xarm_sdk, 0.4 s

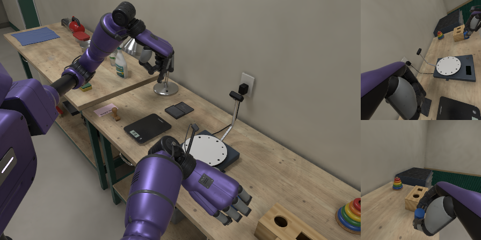R 885 167 140, 45 30 -84, 71 -69 13, 37, tips 26 51 217, 37 114 219, 7 113 219, -22 110 213, -48 113 191. L 546 730 302, 0 0 -100, -100 -1 0, 0, tips 37 -77 140, 30 -84 218, 10 -76 130, -17 -70 116, -39 -68 105. Camera 701 -480 993, -3 79 -61, 100 6 2
right.set_servo_cartesian([885.4, 167.0, 140.4, 171.0, -31.7, 50.6])
right.set_gripper_position(186)
right.move_thumb(26.2, 50.8, 217.0)
right.move_index(36.8, 114.4, 219.1)
right.move_middle(7.0, 113.1, 218.8)
right.move_ring(-21.7, 109.5, 212.9)
right.move_little(-48.4, 112.7, 191.3)
left.set_servo_cartesian([546.3, 729.9, 301.9, 179.8, 0.0, -89.6])
left.set_gripper_position(0)
left.move_thumb(36.8, -77.0, 140.4)
left.move_index(30.1, -83.6, 217.8)
left.move_middle(10.4, -76.4, 129.9)
left.move_ring(-17.2, -70.5, 115.8)
left.move_little(-38.5, -68.2, 104.9)

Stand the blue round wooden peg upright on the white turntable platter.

right.set_servo_cartesian([881.8, 180.9, 142.1, 170.8, -32.1, 52.9])
right.set_gripper_position(110)
right.move_thumb(26.7, 59.3, 215.0)
right.move_index(36.2, 108.9, 217.3)
right.move_middle(7.1, 110.1, 217.9)
right.move_ring(-21.7, 109.4, 212.9)
right.move_little(-48.4, 112.6, 191.3)
left.set_servo_cartesian([546.2, 729.7, 302.3, 179.9, 0.0, -89.7])
left.move_thumb(36.7, -76.9, 140.0)
left.move_index(29.8, -83.5, 218.5)
left.move_middle(10.4, -76.5, 129.9)
left.move_ring(-17.2, -70.7, 116.1)
left.move_little(-38.7, -68.5, 104.1)
